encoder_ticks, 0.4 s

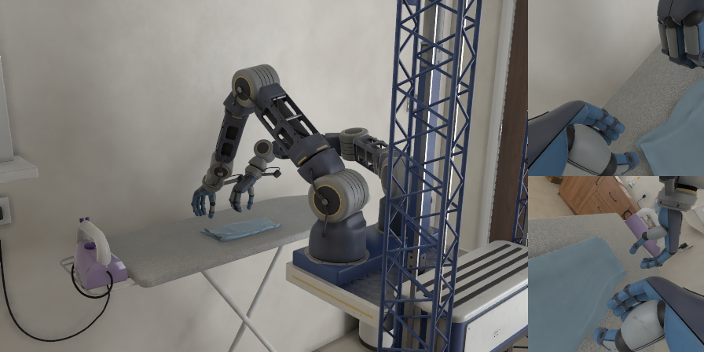R joints 31 85 80 75 -52 59 -58, 772 10 936, 0 0 -100, 0 100 0, 28, tips 12 19 104, 18 60 105, 3 60 105, -11 60 103. L joints 15 40 13 110 46 -8 -51, 760 172 953, 0 0 -100, -100 -8 0, 28, tips 12 -19 104, 17 -60 106, 3 -60 105, -10 -60 102. Torso joints 600. Camera -620 1012 1498, 76 -60 -25, -62 -79 0
2398,3014,2961,2903,1461,2716,1391,28,12,19,104,18,60,105,3,60,105,-11,60,103,2220,2501,2193,3295,2571,1953,1468,28,12,-19,104,17,-60,106,3,-60,105,-10,-60,102,600

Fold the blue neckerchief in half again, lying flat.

2398,3013,2960,2904,1460,2714,1393,28,13,20,104,18,59,105,3,59,105,-11,60,102,2250,2517,2233,3298,2544,1916,1477,35,12,-15,104,17,-64,106,3,-64,105,-10,-64,102,600
